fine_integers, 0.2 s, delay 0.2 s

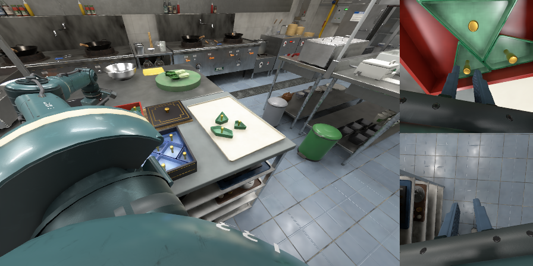R 477 -212 1018, 42 0 -91, 0 -100 0, 25. L 81 832 888, -9 11 -99, -74 -68 -1, 25. Base. Head 50 42. Camera 83 65 1305, 48 57 -67, 77 -64 0
47672,-21167,101844,-30679,-11,-6668,2537,8056,83156,88777,-28101,12302,1968,2510,0,0,0,8740,7322

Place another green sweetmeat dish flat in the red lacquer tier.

47642,-21201,101816,-30674,-9,-6670,2537,13387,79393,95048,-29233,9946,1569,2509,26,-3,0,8739,7322
